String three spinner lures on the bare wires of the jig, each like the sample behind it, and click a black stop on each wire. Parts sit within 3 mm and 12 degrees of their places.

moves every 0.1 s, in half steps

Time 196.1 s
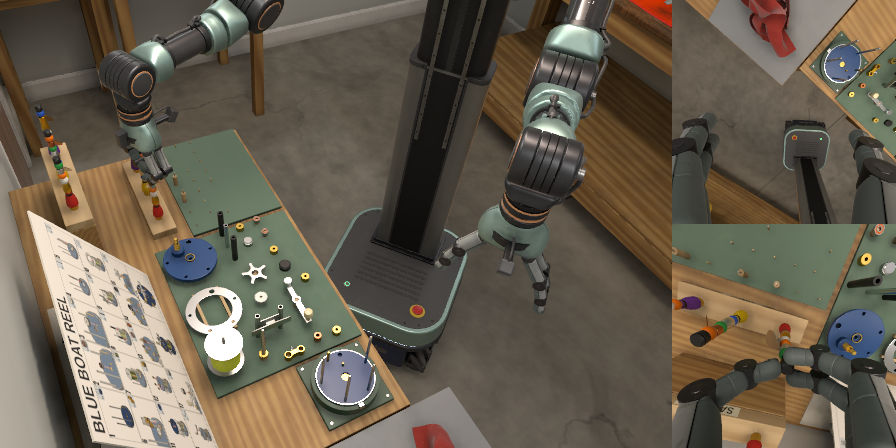C549 R421716467500600500575500434002t500489629i512508630m488509631e469653531 L568672379500600500408500539126t500575645i512426647m488426647e598635450

R503506503
hold
hold
hold
R502500501
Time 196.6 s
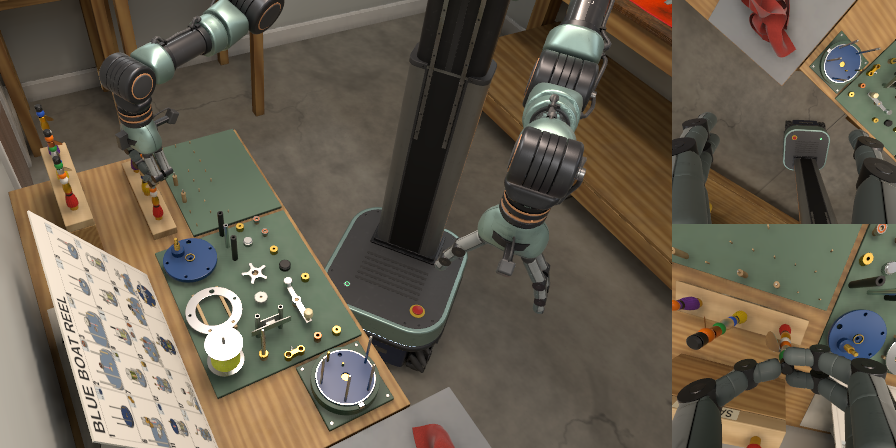C549 R421716467500600500575500434002t500489629i512508630m488509631e469653531 L568672379500600500408500539126t500575645i512426647m488426647e598635450

R502504501
R503504503
R503502503i500499500
R503502503
hold
R503498503
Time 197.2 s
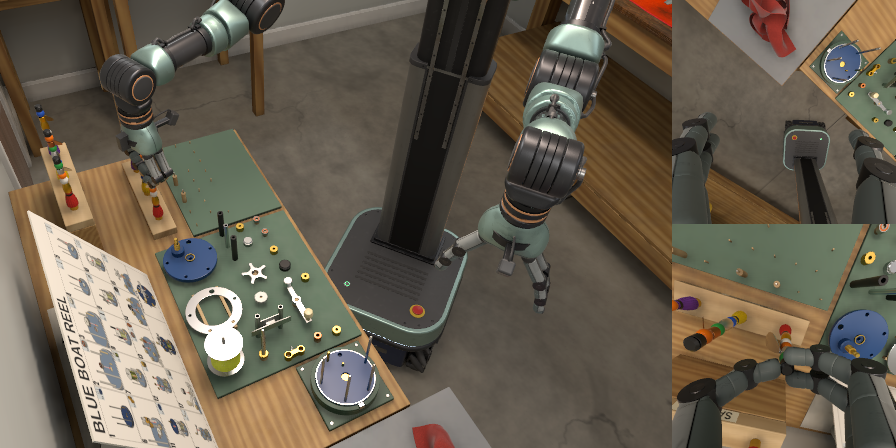C549 R421717467500600500575500434002t500489629i512508630m488508630e469653530 L568672379500600500408500539126t500575645i512426647m488426647e598635450

R503496503
R502494501
R503492500
hold
hold
hold
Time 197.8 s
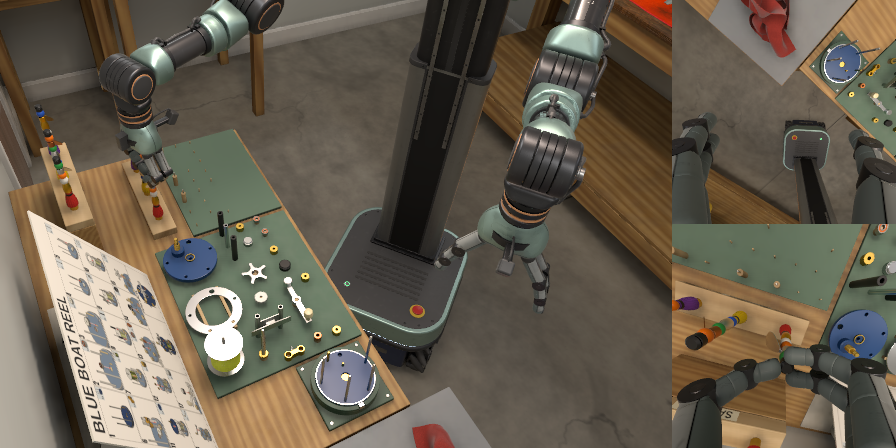C549 R421717467500600500575500434003t500488630i512508631m488509631e469653531 L568672379500600500408500539126t500575645i512426647m488426647e598635450

Rt500502499m500499499
Rt500500499i500499500m500499500
R503496503t500498500i500502500m500502500
Rt500497500i500503500m500503500
Rt500496500i500505500m500505500
Rt500494500i500508500m500507500
Rt500496500i500506500
hold
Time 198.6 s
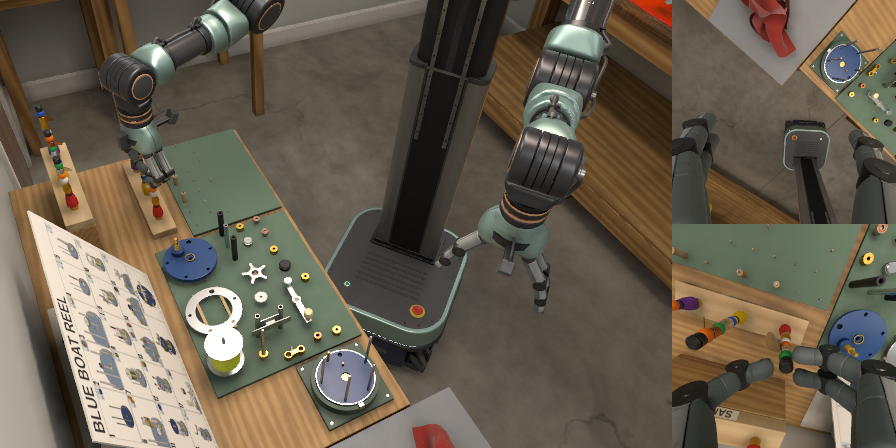C549 R421717467500600500575500434017t500482630i512516631m488516631e469653531 L568672379500600500408500539126t500575645i512426647m488426647e598635450

hold
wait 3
R509486508
R520478520
R537478543499504502500
R553484564500508500500t500497500i500503500m500503500
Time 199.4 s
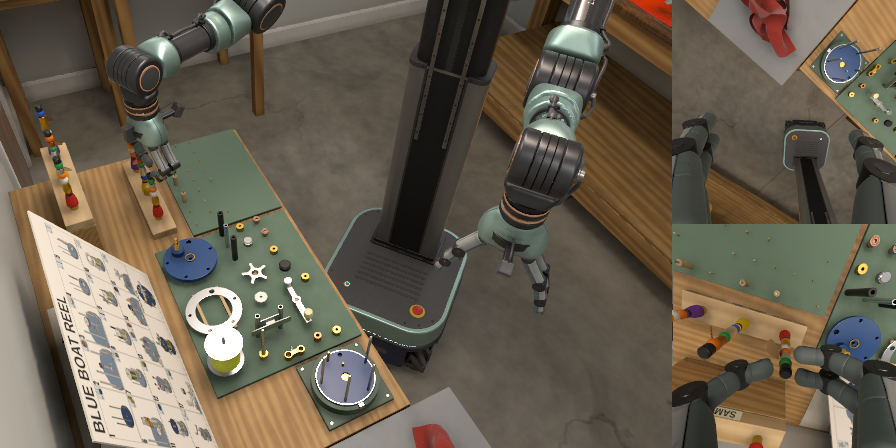C549 R425714471499600500574500433018t500482630i512517631m488517631e470657538 L568672379500600500408500539126t500575645i512426647m488426647e598635450

R561486577500512500500t500489500i500512500m500512500
R564486585500516500500t500483503i500520506m500520506
R560482587501518498500t500482511i500522515m500521515
R553478586501518498500t500476515i500523514m500523514
R548478582501518498500t500473512i500528509m500528509
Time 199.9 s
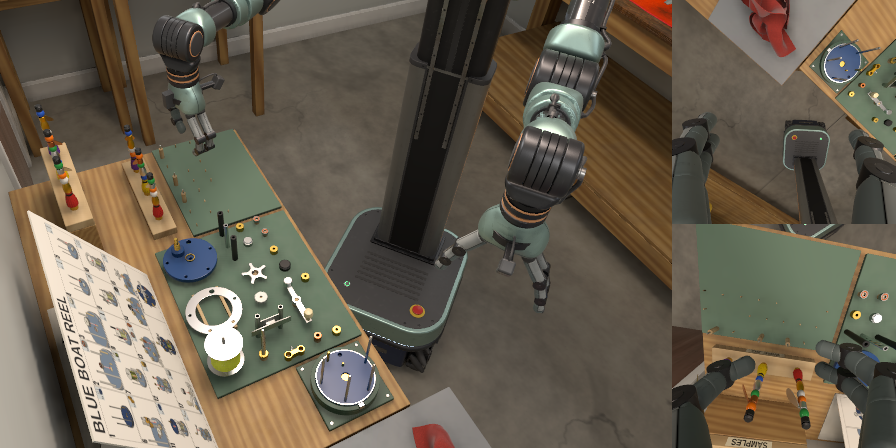C549 R440710492499600500565501424064t500460640i512542644m488541644e470660566 L568672379500600500408500539126t500575645i512426647m488426647e598635450

R542480574500518497500t500471506i500524503m500525503
R534484556500518497500t500479502i500520501m500521501
R524486539501516498500t500484500i500512500m500512500
R514492523501512498500i500509499m500508499
Ri500505500m500504500
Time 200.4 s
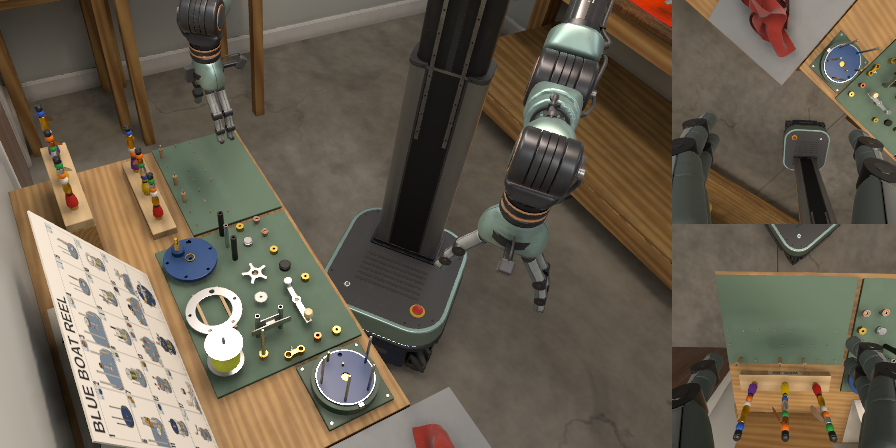C549 R447706505499600500553500415126t500427646i512570647m488570647e464652583 L568672379500600500408500539126t500575645i512426647m488426647e598635450

R502498501i500503500m500503500
hold
hold
hold
hold
R500496503
